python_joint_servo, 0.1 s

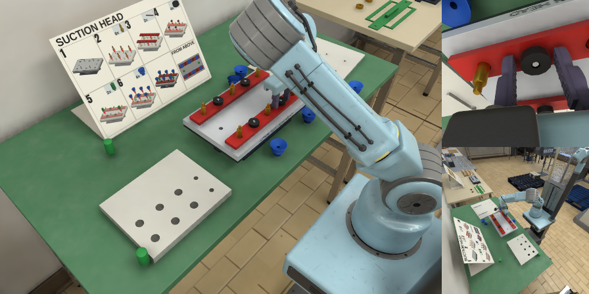R joints -32 48 -74 123 39 68 90, 443 -134 104, -1 1 -100, 7 100 1, 38. Torso joints 530. Base. Camera 31 583 769, 46 -50 -73, -74 -67 0
arm.servo_j([-0.554, 0.842, -1.288, 2.149, 0.683, 1.187, 1.568])
arm.gripper.move(0.038)
torso.move(0.530)
base.move(0.000, 0.000, 0.000)

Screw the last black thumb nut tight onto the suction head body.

arm.servo_j([-0.508, 0.758, -1.175, 2.122, 0.627, 1.091, 1.221])
torso.move(0.529)
